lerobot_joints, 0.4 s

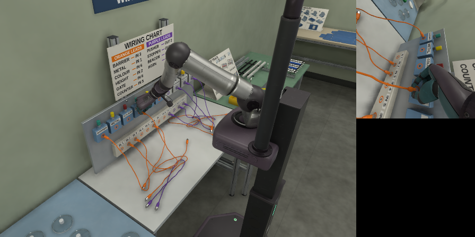R joints -32 59 -44 99 -65 -53 18, 627 77 243, 45 -18 -87, 32 95 -2, 1, tips 8 32 124, 17 52 124, 7 45 63, -10 43 56, -22 42 51. Torso joints 932. Base. Camera -251 930 1055, 49 -66 -58, -81 -59 0
{"j1.pos": -32.1, "j2.pos": 59.1, "j3.pos": -43.6, "j4.pos": 99.3, "j5.pos": -64.7, "j6.pos": -52.5, "j7.pos": 18.1, "grip.pos": 1, "thumb_x.pos": 8.2, "thumb_y.pos": 32.3, "thumb_z.pos": 124.5, "index_x.pos": 17.3, "index_y.pos": 51.9, "index_z.pos": 124.3, "middle_x.pos": 6.8, "middle_y.pos": 45.3, "middle_z.pos": 62.7, "ring_x.pos": -10.1, "ring_y.pos": 42.7, "ring_z.pos": 55.8, "little_x.pos": -21.9, "little_y.pos": 41.9, "little_z.pos": 50.6, "t1.pos": 931.6, "forward.pos": 0.0, "left.pos": 0.0, "turn_left.pos": 0.0}

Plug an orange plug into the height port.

{"j1.pos": -31.4, "j2.pos": 59.6, "j3.pos": -43.5, "j4.pos": 97.3, "j5.pos": -65.2, "j6.pos": -52.2, "j7.pos": 19.2, "grip.pos": 0, "thumb_x.pos": 16.3, "thumb_y.pos": 67.3, "thumb_z.pos": 109.5, "index_x.pos": 21.8, "index_y.pos": 26.8, "index_z.pos": 110.3, "middle_x.pos": 6.8, "middle_y.pos": 45.4, "middle_z.pos": 62.7, "ring_x.pos": -10.6, "ring_y.pos": 42.3, "ring_z.pos": 56.4, "little_x.pos": -21.5, "little_y.pos": 41.7, "little_z.pos": 50.8, "t1.pos": 931.5, "forward.pos": 0.2, "left.pos": -0.2, "turn_left.pos": 0.0}
